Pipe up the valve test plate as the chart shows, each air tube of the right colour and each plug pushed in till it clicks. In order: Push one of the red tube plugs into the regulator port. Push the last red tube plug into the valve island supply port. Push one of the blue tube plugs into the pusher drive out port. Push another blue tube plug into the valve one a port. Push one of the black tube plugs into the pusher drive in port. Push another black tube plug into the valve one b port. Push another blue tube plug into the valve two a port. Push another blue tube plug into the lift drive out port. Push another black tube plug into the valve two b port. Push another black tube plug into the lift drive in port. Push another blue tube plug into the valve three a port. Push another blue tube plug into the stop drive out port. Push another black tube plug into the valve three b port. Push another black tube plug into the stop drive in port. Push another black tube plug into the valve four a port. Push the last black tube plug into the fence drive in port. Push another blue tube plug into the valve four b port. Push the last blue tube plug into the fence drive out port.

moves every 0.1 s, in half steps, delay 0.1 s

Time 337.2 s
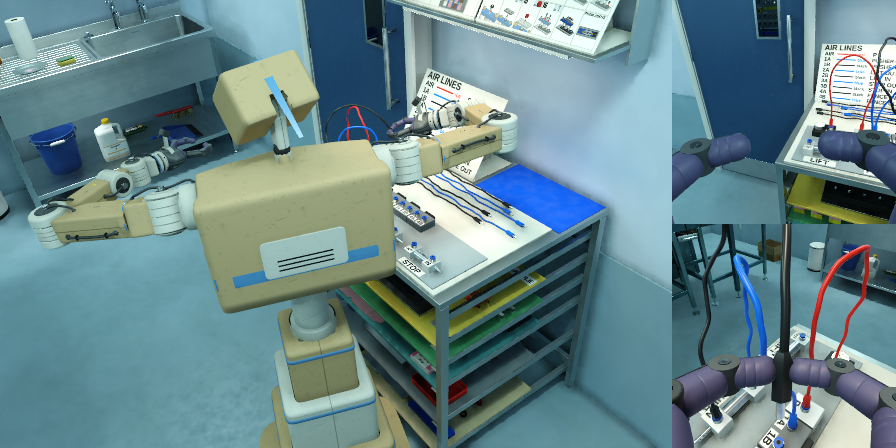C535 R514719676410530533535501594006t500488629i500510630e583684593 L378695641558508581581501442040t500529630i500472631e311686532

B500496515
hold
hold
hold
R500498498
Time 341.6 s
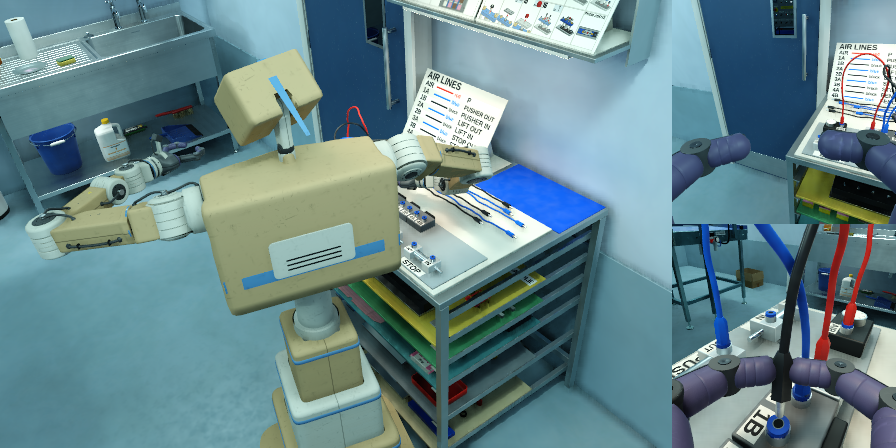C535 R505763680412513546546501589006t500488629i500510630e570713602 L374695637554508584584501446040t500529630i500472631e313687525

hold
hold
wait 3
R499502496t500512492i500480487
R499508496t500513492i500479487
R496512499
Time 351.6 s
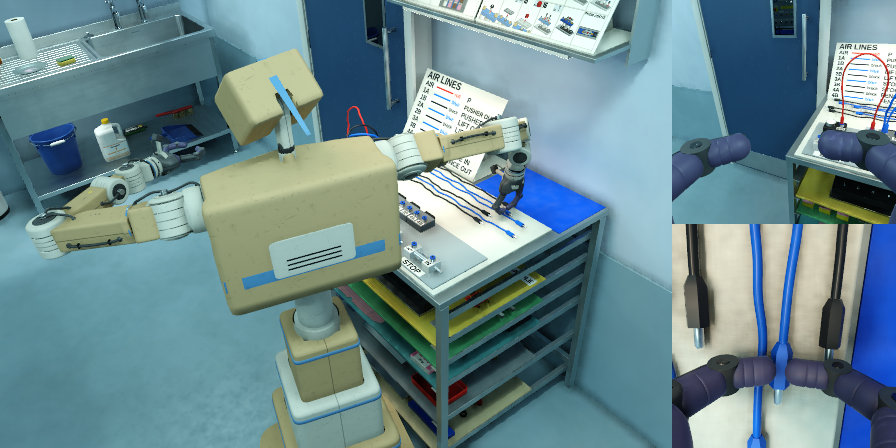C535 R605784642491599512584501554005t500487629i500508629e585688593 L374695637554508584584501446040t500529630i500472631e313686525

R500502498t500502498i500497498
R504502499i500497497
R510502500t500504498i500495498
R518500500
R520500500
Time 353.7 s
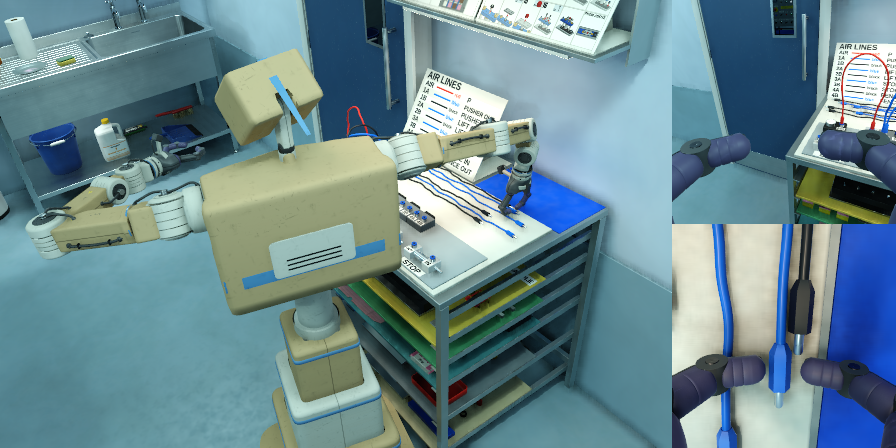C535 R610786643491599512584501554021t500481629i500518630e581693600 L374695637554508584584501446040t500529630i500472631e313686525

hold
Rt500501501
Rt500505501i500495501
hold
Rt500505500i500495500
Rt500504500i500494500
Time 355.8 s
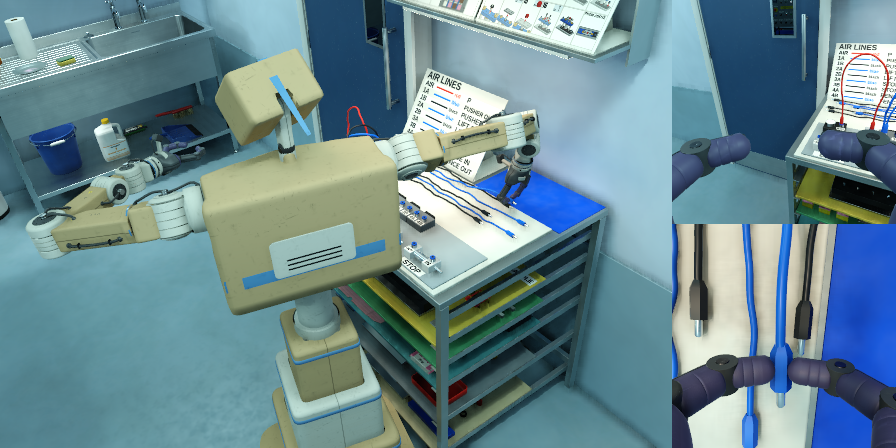C535 R606773645485596522582500557007t500486630i500510630e588681588 L374695637554508584584501446040t500529630i500472631e313686525

R416400517526478523500t500507497i500491495
R413410515524470525500i500490494
R411416516525462527500t500507496i500488494
R412424518523456530500
R416432519521454530500t500508495i500487492
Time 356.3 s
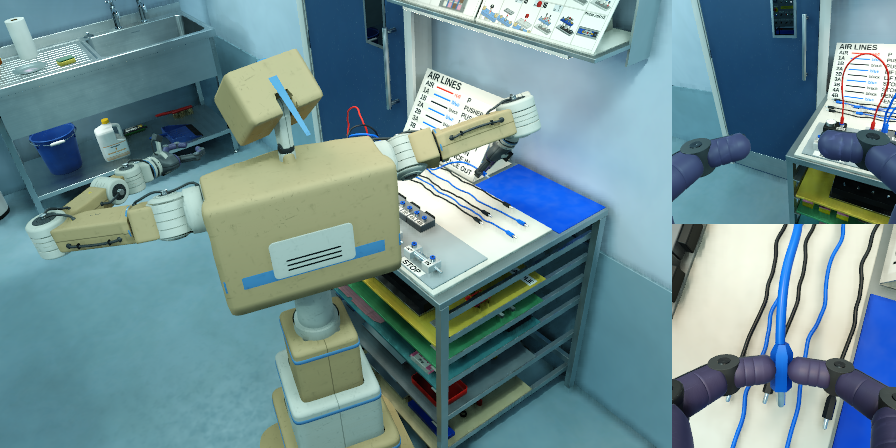C535 R585750650463586535569500572007t500487630i500510630e590667576 L374695637554508584584501446040t500529630i500472631e313687525

R410436520518454533500
R402438522516458533500t500509494i500486490
R403442524514466534500
R407446523511472532500t500510494i500484490
R412456518509482531500
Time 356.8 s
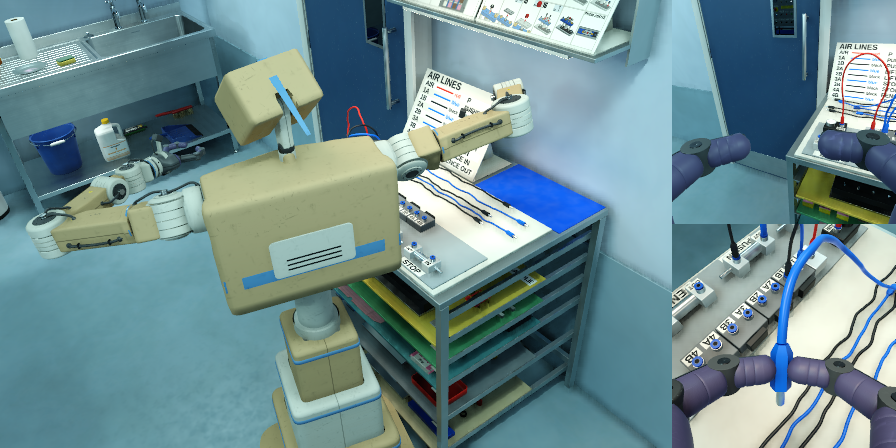C535 R558731657427564525533501594006t500487630i500510631e589670585 L374695637554509584584501446040t500529630i500472631e313687525

R423466513508494527500t500511493i500483488e497562515
R425468515508500525500e492600526
R426474510508502525500t500512492i500481487e484616522
R431484505507506523500e482612502
R440488505507512523500e484600483
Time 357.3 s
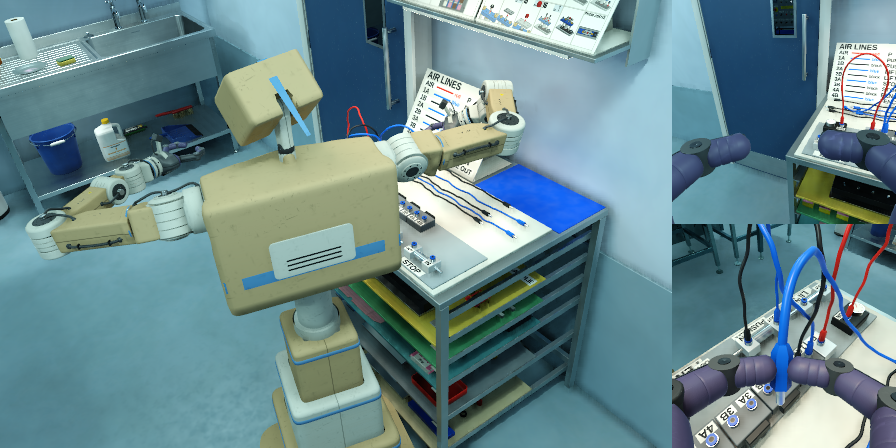C535 R536722662412542523526501597006t500487630i500510631e586688592 L374695637554509584584501446040t500529630i500472631e313687525

R443484511510514524500e483584479
R453514509510516526500e480584466
R466562505513518530500t500513492i500480486e471594453
R484598503512518524500
R498614500507516513500
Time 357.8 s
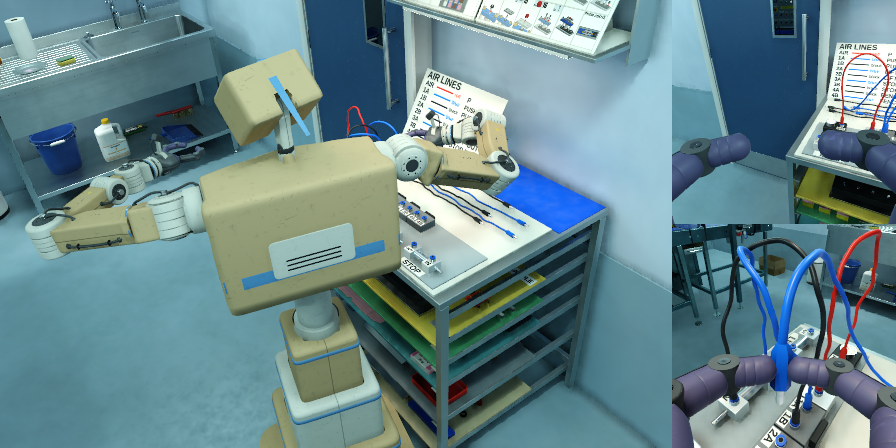C535 R524724665409523536537501593006t500487630i500510631e581713584 L374695637554508584584501446040t500529630i500472631e313687525

R502620500503510503500
R498622498500506500500
R483598506500504498500
R464570514
R457538520500502498500
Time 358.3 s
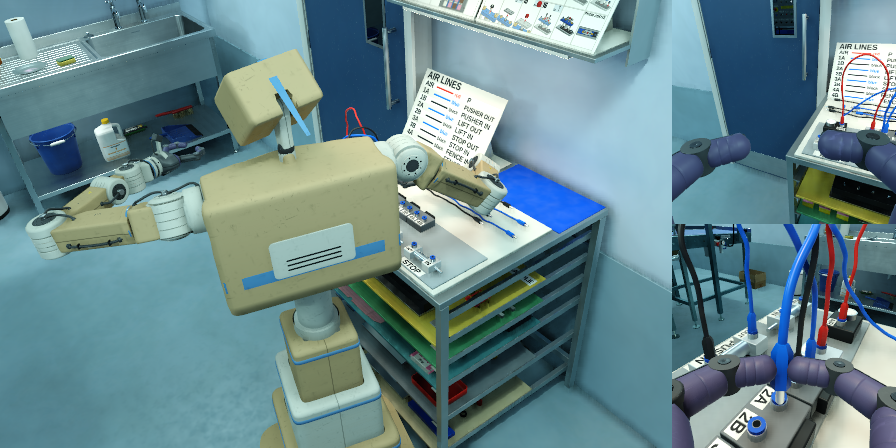C535 R522755666412513545546501589006t500487630i500510631e573724583 L374695637554509584584501446040t500529630i500472631e313687525

R459516519
R472504514
R487498505
hold
hold
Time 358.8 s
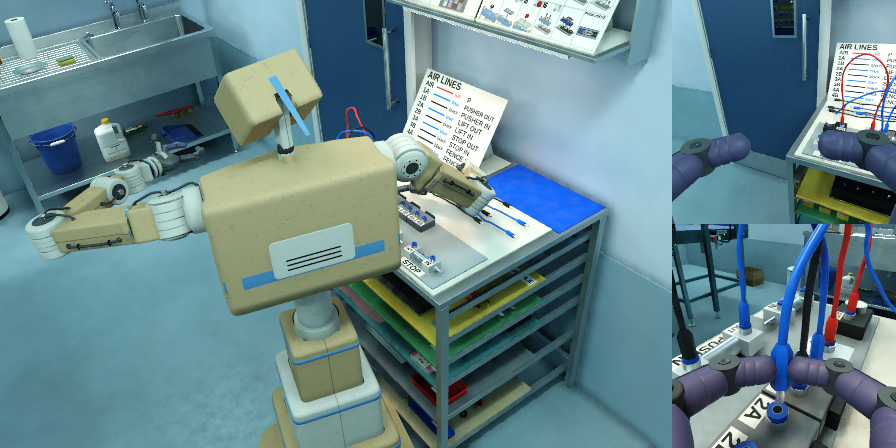C535 R513763671412513546546500589006t500487630i500510631e568728588 L374695637554508584584501446040t500529630i500472631e313687525

hold
hold
hold
R498506498
R496516499
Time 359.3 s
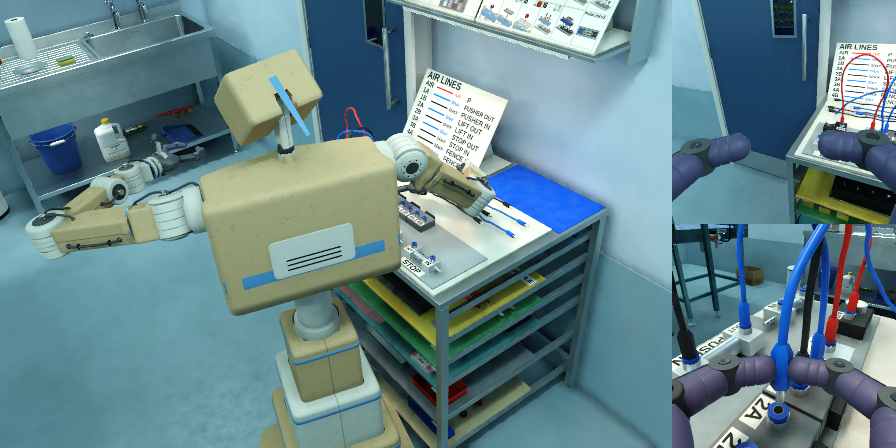C535 R513763671412514546547500589006t500487630i500510631e568728587 L374695637554508584584501446040t500529630i500472631e313687525

R492518502
R493514504
R496510501
R502510498
R505510495
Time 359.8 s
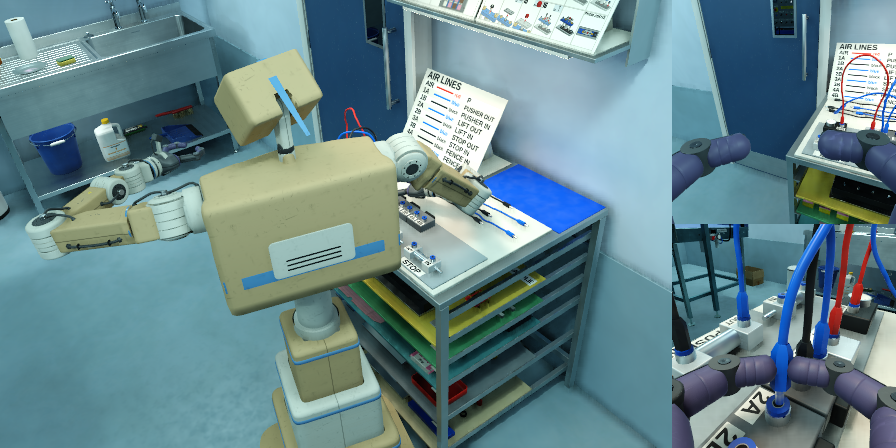C535 R511767672412513546546500589006t500487630i500510631e566728590 L374695637554508584584501446040t500529630i500472631e313687525

R506510492
R507512494
R505512495
hold
hold
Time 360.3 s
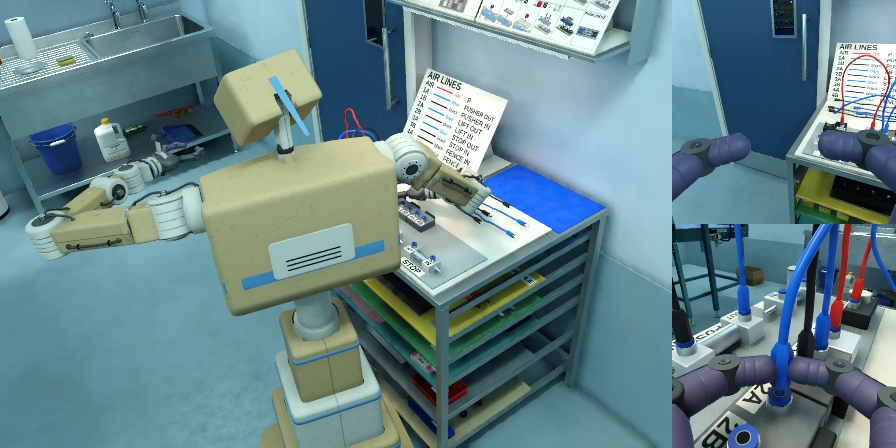C535 R512769671412513546546500589006t500487630i500510631e565728591 L374695637554508584584501446040t500529630i500472631e313687525

hold
hold
hold
R505506495
R508506492i500479484
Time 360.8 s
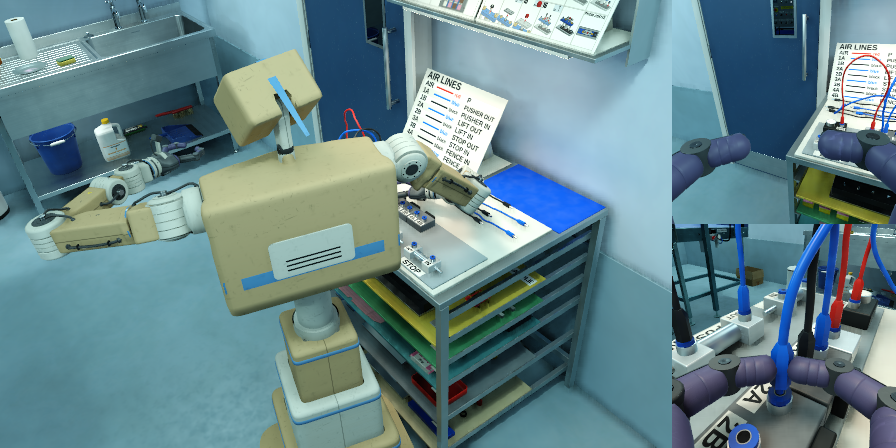C535 R512769671412513546546500589006t500487630i500510631e565728591 L374695637554508584584501446040t500529630i500472631e313687525

R508512492
R508516492t500513491
R506520492
R506522492
hold
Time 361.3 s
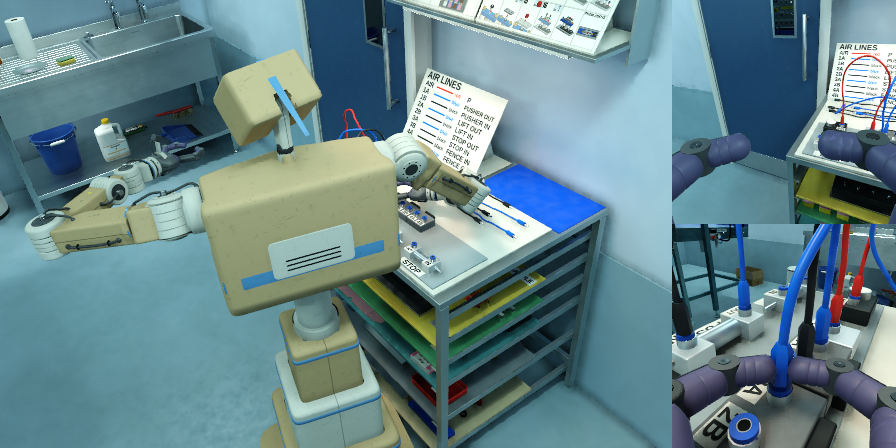C535 R513771671412513546546500589006t500487630i500510631e565728592 L373695637554508584584501446040t500529630i500472631e313687525

hold
R505510493
R505508493
R505506493
hold
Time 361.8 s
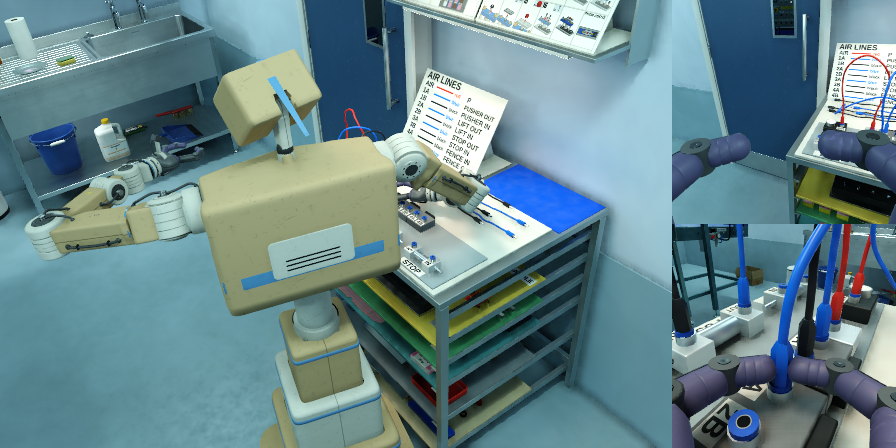C535 R513771671412513546547500589006t500487630i500510631e565728592 L373695637554508584584501446040t500529630i500472631e313687525

hold
hold
hold
R503504495t500512492i500480485
R501500496t500509494i500484489
R501498496t500507496i500487492
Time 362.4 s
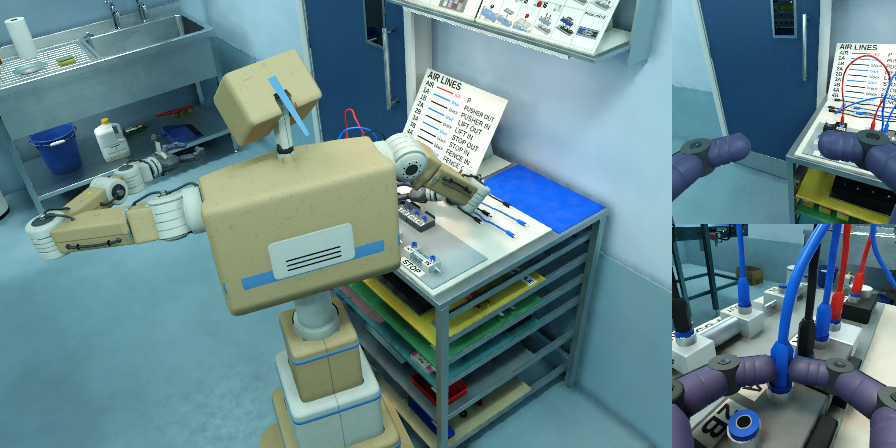C535 R513771671412513546547500589006t500487630i500510631e565728592 L374695637554508584584501446040t500529630i500472631e313687525

R501496496t500505497i500490493
Ri500491494
Rt500504498i500492495
Rt500503498i500493495
hold
Rt500502499i500495497
Rt500501500i500498499
Rt500499500i500501500
Rt500497500i500503500
Rt500494500i500505500
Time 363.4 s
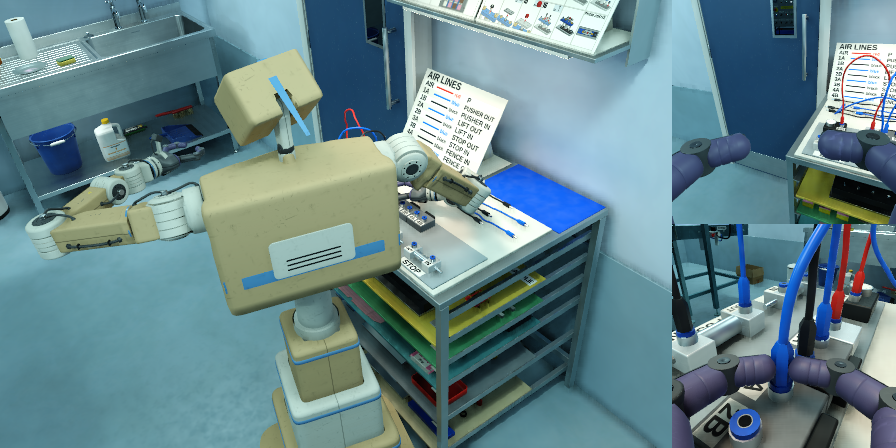C535 R513771670412514546546500589008t500487631i500511631e565728591 L374695637554508584584501446040t500529630i500472631e313687525

Rt500492500i500510500
Rt500495499i500508499
hold
R500496498i500502500
hold
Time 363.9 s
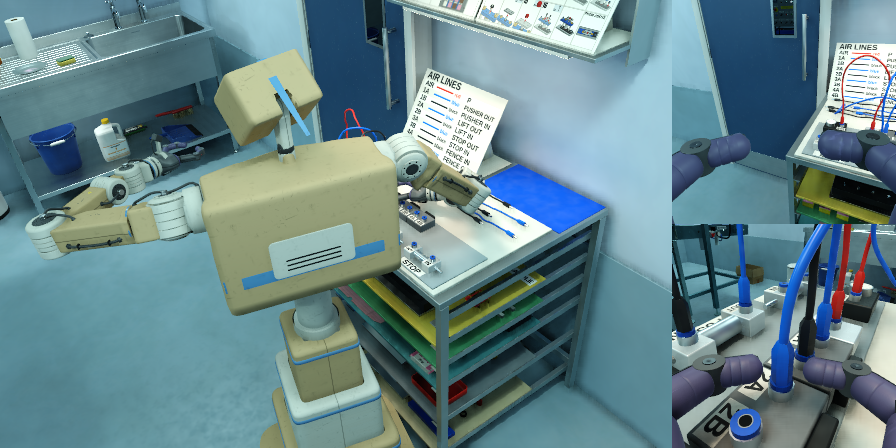C535 R513771670412514546547500589025t500479630i500520631e565728591 L374695637554508584584501446040t500529630i500472631e313687525

hold
R505492495
R512486491i500499500
R522472487
R529456483t500495500i500506499
R530426479t500493501i500508500
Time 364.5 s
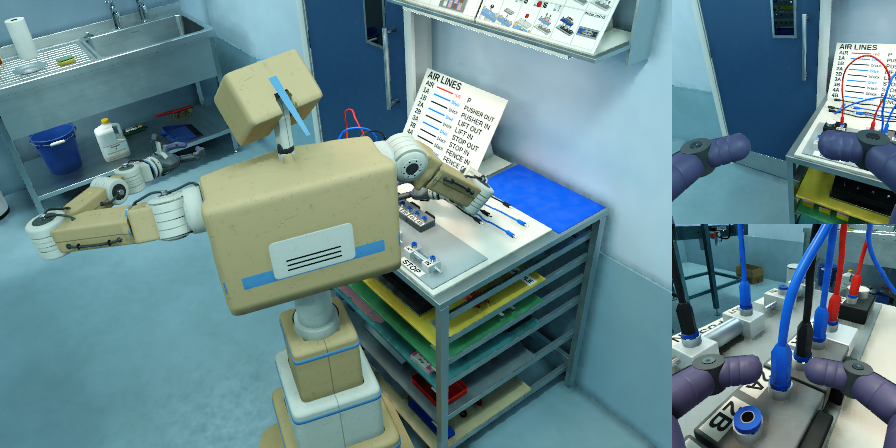C535 R515768669412514546547500588025t500479630i500520631e567728588 L374695637554508584584501446040t500529630i500472631e313687525

R526400480
R517384484t500496500i500504500
R510376492
R503378497
R500380500
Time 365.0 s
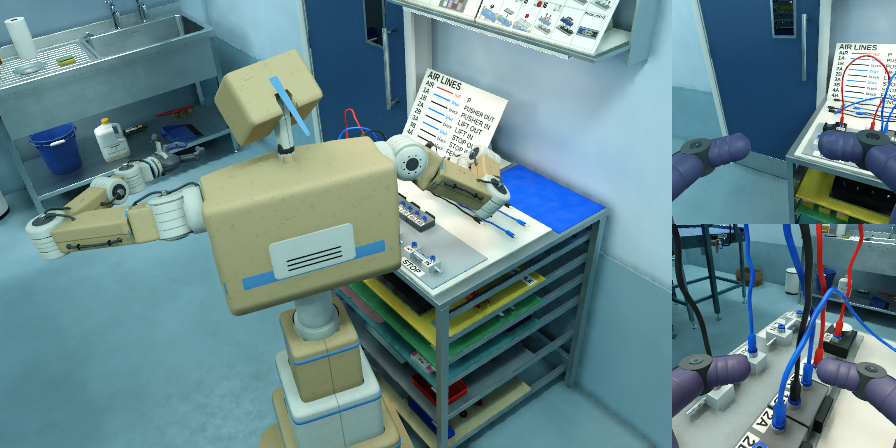C535 R521742666413514546547500588040t500471630i500528631e575724578 L374695637554508584584501446040t500529630i500472631e313687525

R500378500e519468512
R502380498501496504500e519464520
R502380498e516462527
R496384499
R465408498503496503500
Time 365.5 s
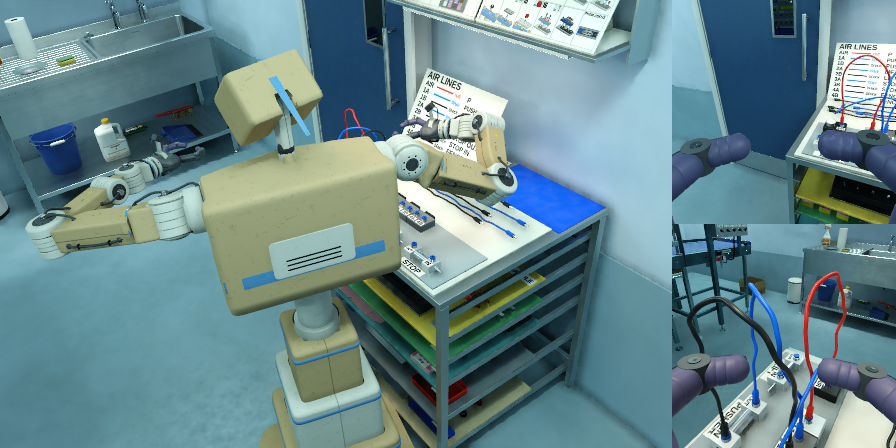C535 R522711666412514545546501589041t500471630i500528631e580716582 L374695637554508584584501446040t500529630i500472631e313687525

R431440495503494503500
R402466493503496503500
R386484493503496503500
R377492493501496504500
R381494492501496504500
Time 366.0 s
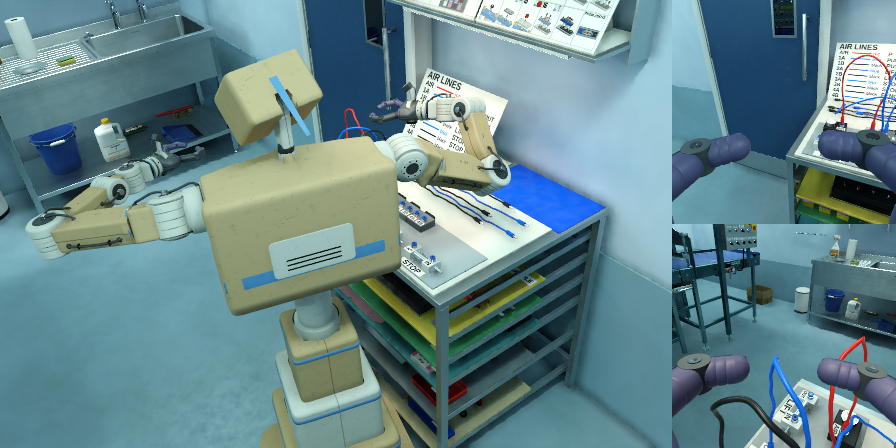C535 R505696666410512543543501590041t500471630i500528631e576715590 L374695637554509584584501446040t500529630i500472631e313687525

R379494492503496503500
R384494493503496503500
R405494495
R427494496501498504500
R460496497
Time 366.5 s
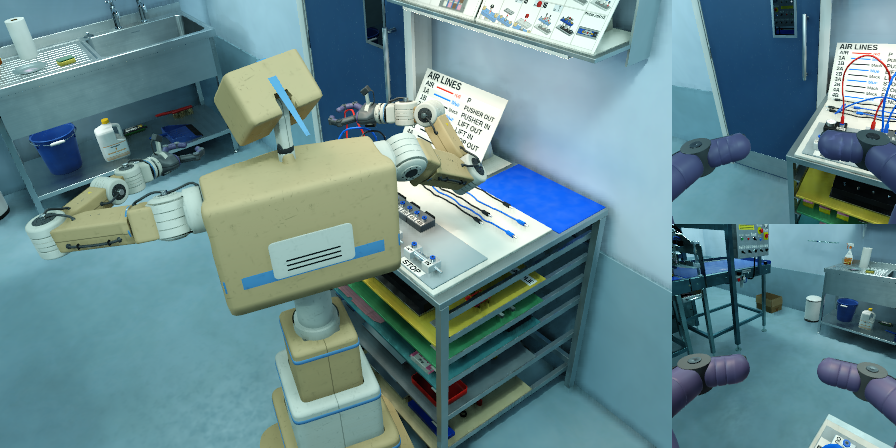C535 R474695665409509539540501592041t500471630i500528631e563720603 L374695637553508584584501446040t500529630i500472631e313687525

hold
hold
hold
hold
hold
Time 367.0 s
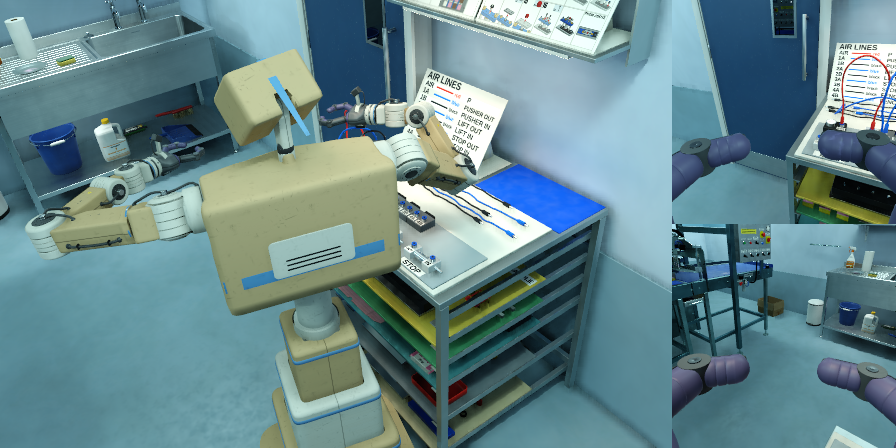C535 R467694665408508539539501592041t500471630i500528631e560722605 L374695637554508584584501446040t500529630i500472631e313687524

hold
R502500498
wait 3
B500501498
B501503490
R502496498 B502506480
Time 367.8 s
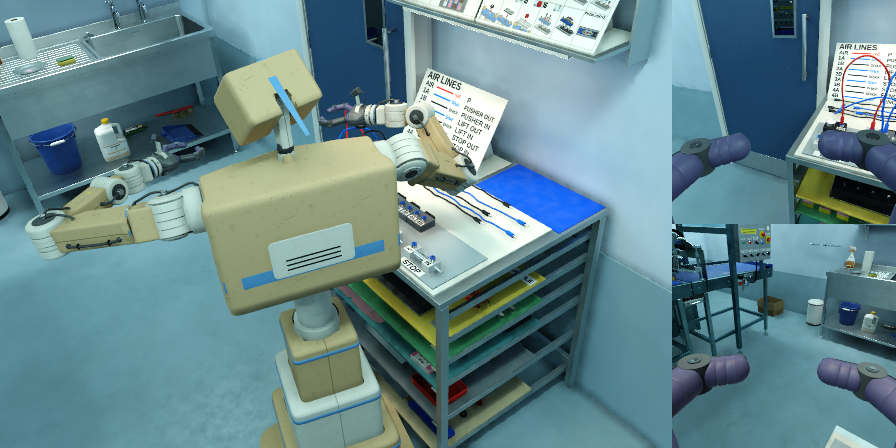C535 R467695665408508539539501592041t500471630i500528631e560722605 L374695637554508584584501446040t500529630i500472631e313687525

B504509470
B505511460
B506514450
B507517442
B509519436
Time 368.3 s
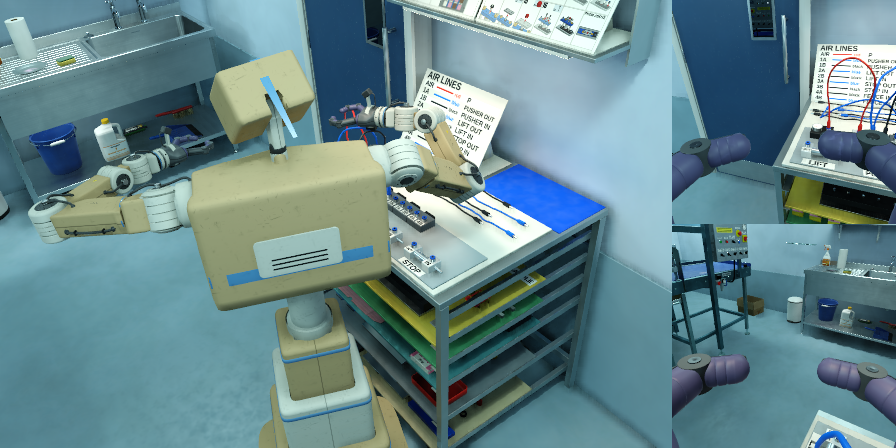C535 R478694663414508550551501586041t500471630i500528631e562722592 L382695647564508576577501436040t500529630i500472631e307687544

B510521428
B510521425
B510522423
B510523420
B510522421
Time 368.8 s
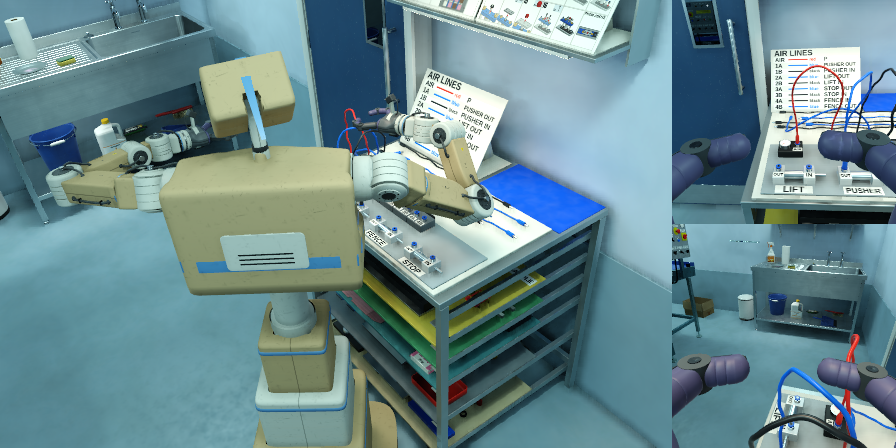C535 R499694654430508571572501570041t500471630i500528631e561722564 L402695665582508557557501418040t500529630i500472631e302687585

B511522422
B510522425
B509521427
B509519433
B508517442
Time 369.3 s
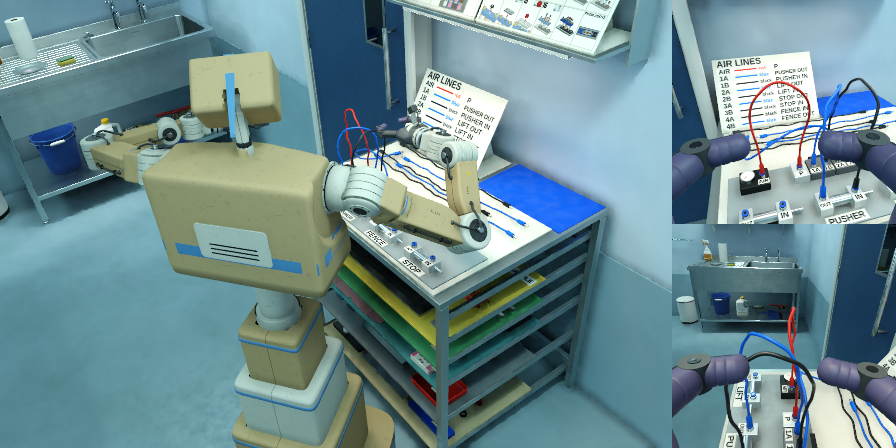C535 R518694640454508588589501546041t500471630i500528631e552722535 L428695678595508531531501405040t500529630i500472631e310687629

B506515449
B505512458
B504509468
B503507478
B501504489
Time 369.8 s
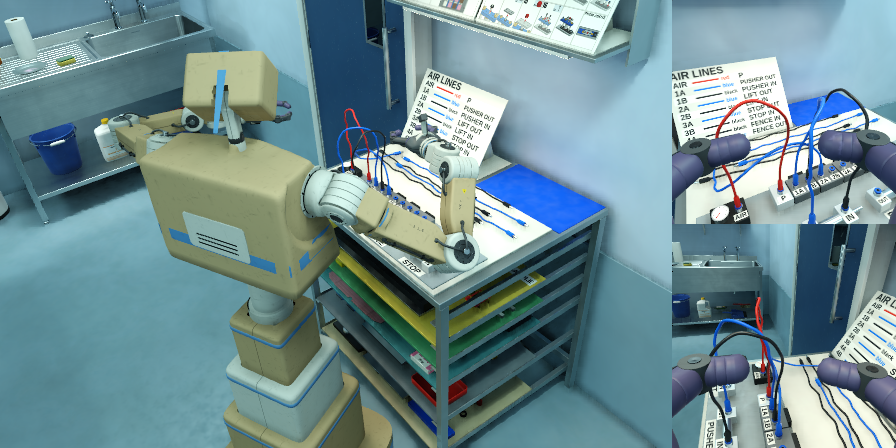C535 R527694628470508595595501530041t500471630i500528631e542722519 L446695681599508514514501401040t500529630i500472631e321687654

B500502493
B500502490
B500505480
B500508470
B500511460
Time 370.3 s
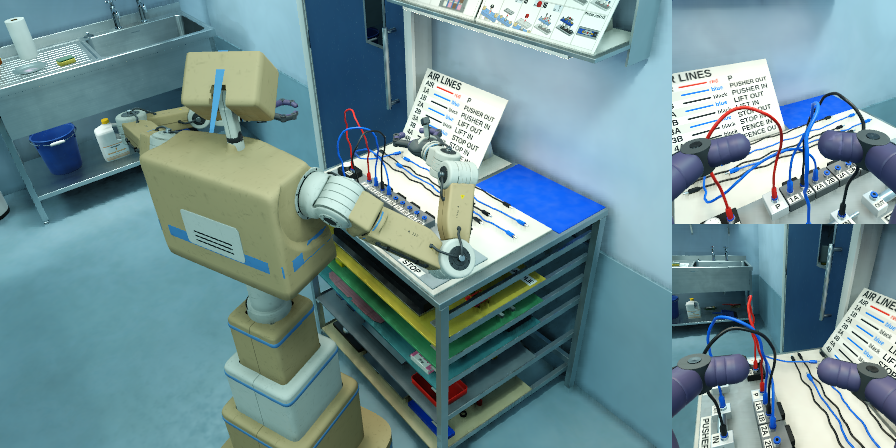C535 R529694624474508596597501526041t500471630i500528631e538722514 L450695681599508509509501400040t500529630i500472631e325687661

B501514450
B501515443
B501517435
B501518431
B501520425
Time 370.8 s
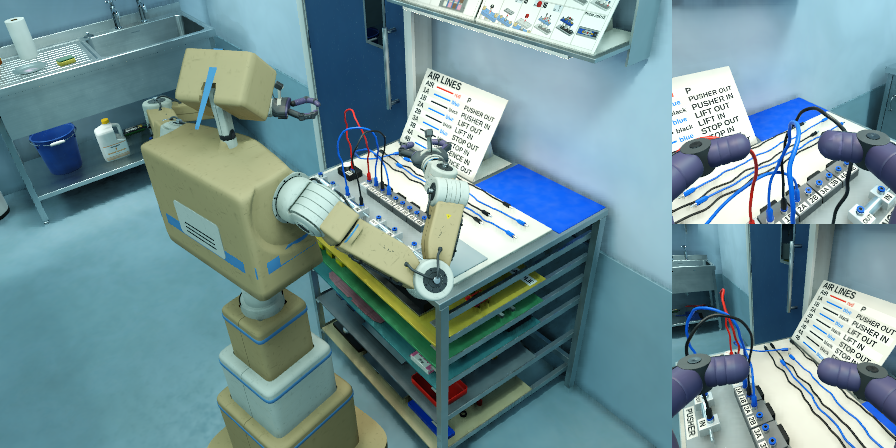C535 R535694606494508600600501506041t500471630i500528631e523722497 L469695678599508489489501401040t500529630i500472631e341687682

B501522420
B501522419
B501521420
B501521420
B501521422
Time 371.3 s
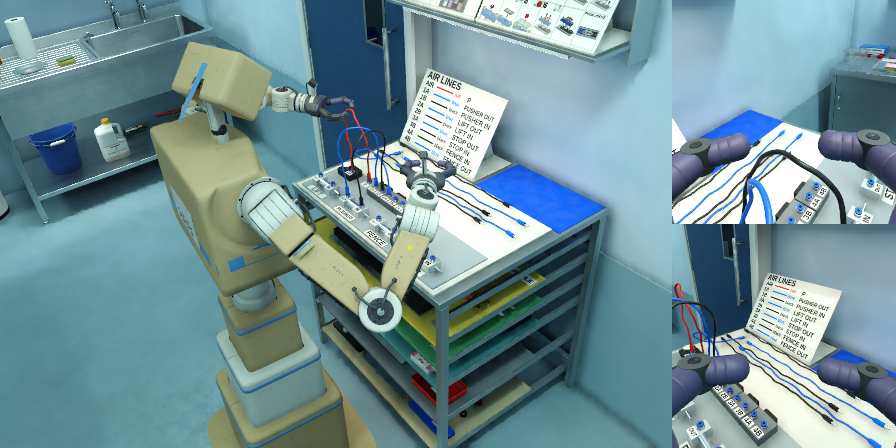C535 R536694578523508597597501477041t500471630i500528631e493722477 L493695666592508461461501408040t500529630i500472631e373687707

B501520426
B501518431
B501517438
B500515446
B500512454
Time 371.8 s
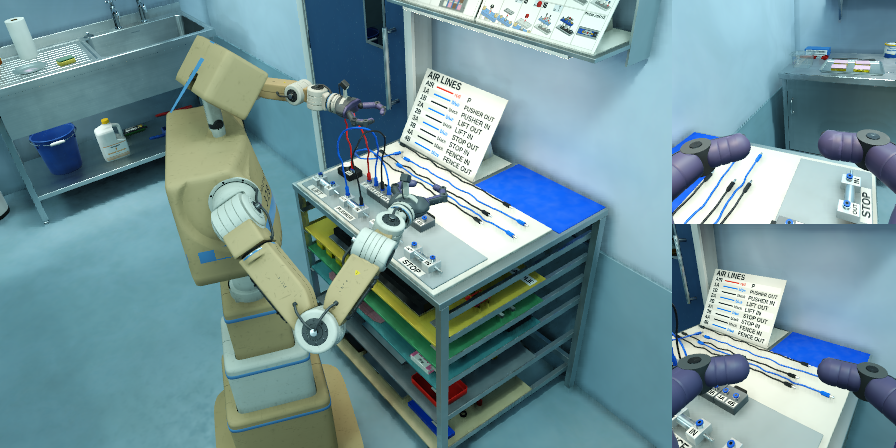C535 R531694554548508587588501452041t500471630i500528631e462722467 L512695650578508438438501422040t500529630i500472631e407687721

B500509464
B500507475
B500504485
B500502493
B500502492
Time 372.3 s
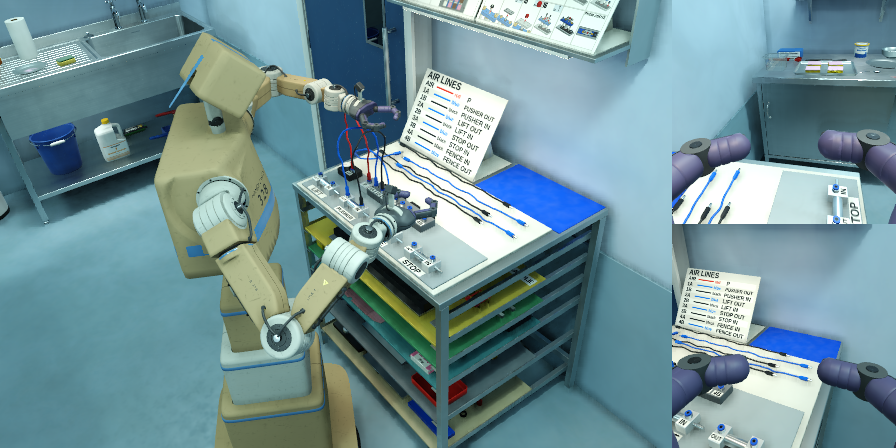C535 R526694543558508581581501442041t500471630i500528631e447722466 L519695641570508429429501430040t500529630i500472631e423687724

B498504484
B497507474
B496510464
B495513454
B495516445
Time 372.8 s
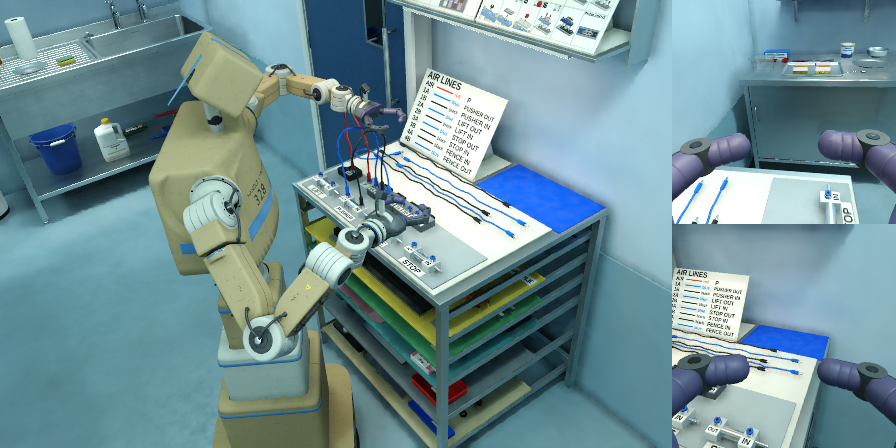C535 R521694536564508576576501435041t500471630i500528631e436722465 L522695634564508424424501435040t500529630i500472631e433687725

B494518437
B493519431
B493521426
B493522422
B492523419
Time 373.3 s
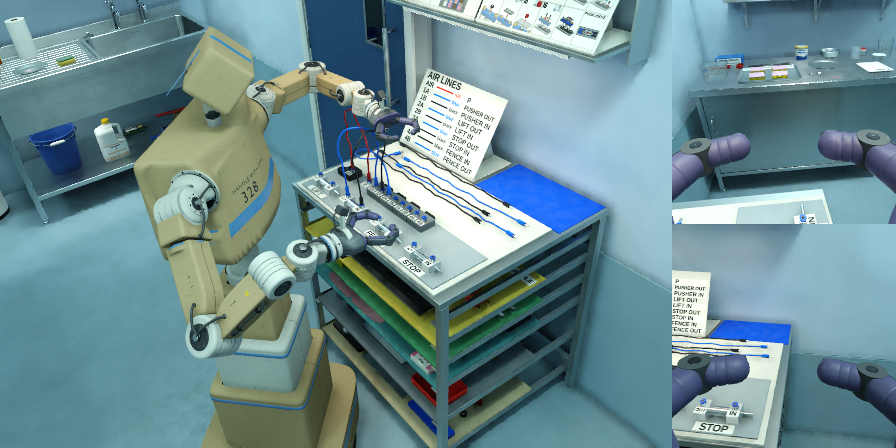C535 R505694521579508561561501421041t500471630i500528631e404722471 L527695617547508412412501453040t500529630i500472631e462687724

B492523419
B492522420
B493521424
B493521426
B493520431
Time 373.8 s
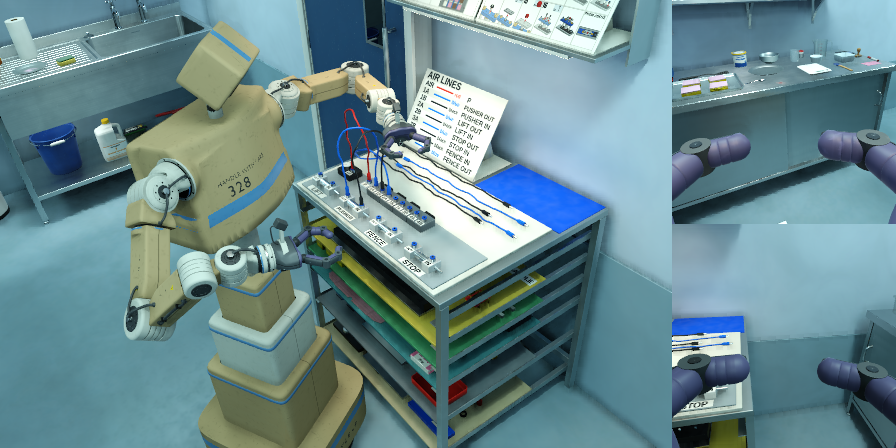C535 R475694505594508532532501405041t500471630i500528631e367722488 L526695588516508402401501484040t500529630i500472631e497687712

B494517438
B495515445
B495514453
B496511461
B497508472
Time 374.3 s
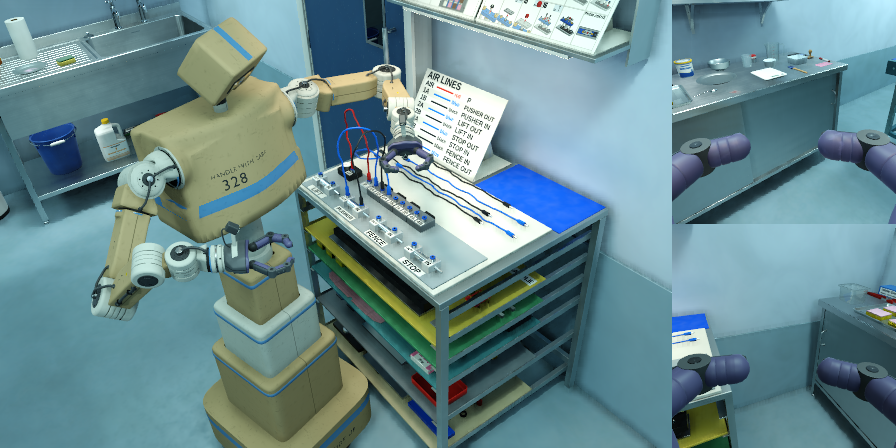C535 R453695500599508511510501401041t500471630i500528631e343722507 L521695570494508401400501506040t500529630i500472631e520687697

B498505482
hold
hold
hold
L499500515506510499500e497502507 B500500500
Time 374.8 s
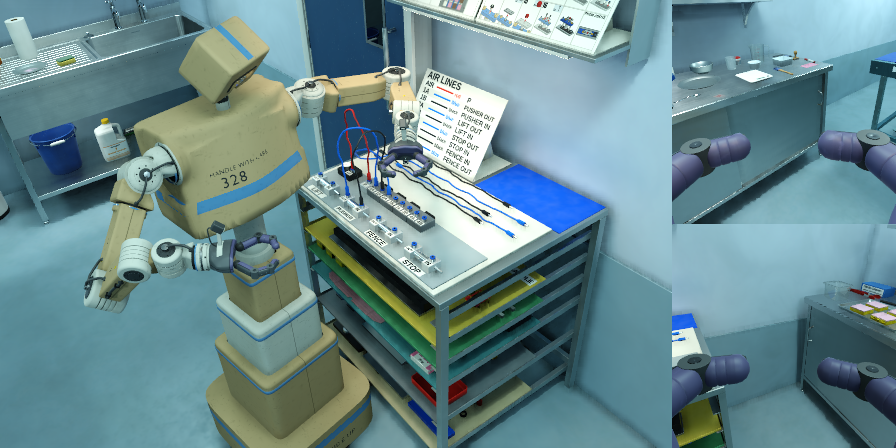C535 R447694500600508505505501400041t500471630i500528631e337722513 L519695565488508401401501512040t500529630i500472631e525687693

L500506537508522498500e492502518
L503514575502526500500
L504522608494526501500
L503528622494522501500
L501530625498516500500
